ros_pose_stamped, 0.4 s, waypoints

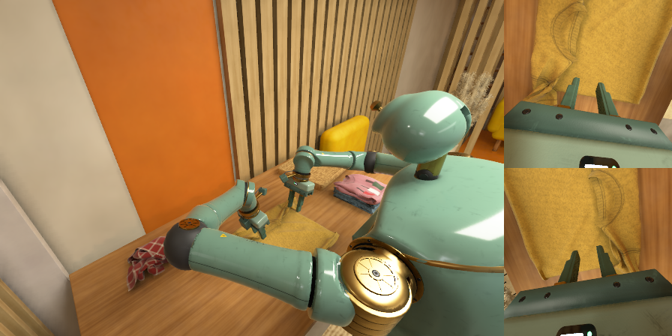R 508 -89 858, -1 26 -96, 100 0 -1, 32. L 506 109 856, -1 -25 -97, -100 0 0, 32. Base. Camera 37 504 1477, 67 -55 -50, -66 -75 -6
right_pose: {position: {x: 0.5082, y: -0.0890, z: 0.8576}, orientation: {x: -0.699, y: -0.702, z: -0.091, w: 0.096}}
right_gripper: {position: 0.0323}
left_pose: {position: {x: 0.5064, y: 0.1091, z: 0.8561}, orientation: {x: 0.700, y: -0.703, z: 0.088, w: 0.092}}
left_gripper: {position: 0.0320}
base: {forward: 0.0000, left: 0.0000, turn_left: 0.000}

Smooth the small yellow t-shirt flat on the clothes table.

right_pose: {position: {x: 0.5673, y: -0.0647, z: 0.8194}, orientation: {x: -0.700, y: -0.702, z: -0.095, w: 0.093}}
left_pose: {position: {x: 0.5688, y: 0.0938, z: 0.8178}, orientation: {x: 0.700, y: -0.702, z: 0.091, w: 0.090}}
base: {forward: 0.0000, left: -0.0001, turn_left: 0.000}
